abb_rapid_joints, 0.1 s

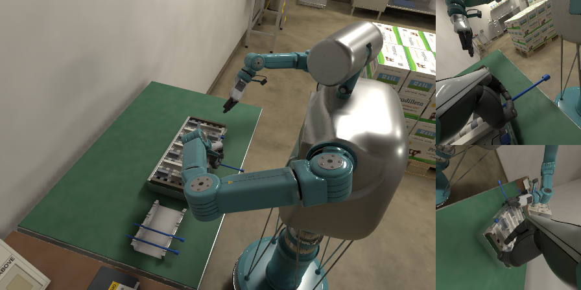R joints 37 72 -35 119 94 -54 -66, 441 -268 124, 42 0 -91, 0 100 0, 11, tips 16 29 124, 15 65 126, 6 44 74. L joints 79 24 -94 91 104 -51 -30, 390 -15 41, -24 0 -97, 2 100 -1, 0, tips 18 -37 106, 19 -52 108, 7 -45 64. Torso joints 316. Base. Camera 208 812 911, 17 -72 -67, -95 -30 8
T_ROB_R: MoveAbsJ [37.1,72.3,-35.1,118.9,94.3,-54.4,-66.2], vmax, fine, tool0;
T_ROB_R: g_MoveTo 10.7;
T_ROB_R: Set_thumb [15.5,28.7,124.2];
T_ROB_R: Set_index [15.4,65.0,125.6];
T_ROB_R: Set_middle [6.4,43.9,73.7];
T_ROB_L: MoveAbsJ [79.0,23.6,-94.0,91.4,104.1,-51.3,-30.2], vmax, fine, tool0;
T_ROB_L: g_MoveTo 0.0;
T_ROB_L: Set_thumb [18.0,-36.9,106.0];
T_ROB_L: Set_index [19.1,-52.0,108.1];
T_ROB_L: Set_middle [6.5,-44.6,63.8];
Set_torso [315.9];
Set_base [0.0,0.0,0.0];

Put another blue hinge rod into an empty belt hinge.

T_ROB_R: g_MoveTo 10.9;
T_ROB_R: Set_thumb [14.8,28.5,124.2];
T_ROB_R: Set_index [14.8,65.1,124.9];
T_ROB_R: Set_middle [6.3,44.1,73.1];
T_ROB_L: MoveAbsJ [78.9,23.5,-93.8,90.8,104.4,-51.6,-30.7], vmax, fine, tool0;
T_ROB_L: g_MoveTo 0.5;
T_ROB_L: Set_thumb [17.5,-38.4,105.5];
T_ROB_L: Set_index [19.6,-49.5,107.1];
T_ROB_L: Set_middle [6.5,-44.6,63.7];
Set_base [0.1,-0.3,0.0];
